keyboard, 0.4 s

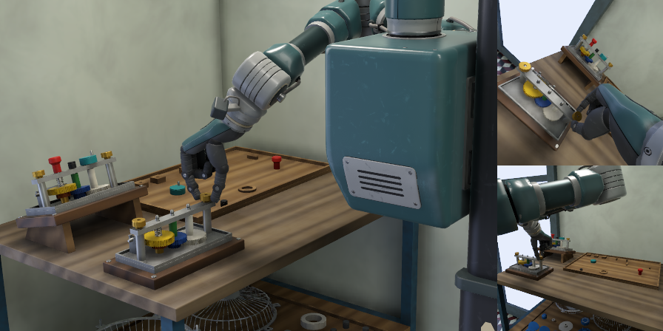R -85 422 1331, 0 100 0, -88 0 48, 10, tips 15 28 124, 15 63 126, 7 44 72, -10 41 64, -22 40 58. Camera 518, -1 27 96, 100 3 0

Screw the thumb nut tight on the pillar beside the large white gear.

> x3 thumb -16 6 0 index 16 -7 0
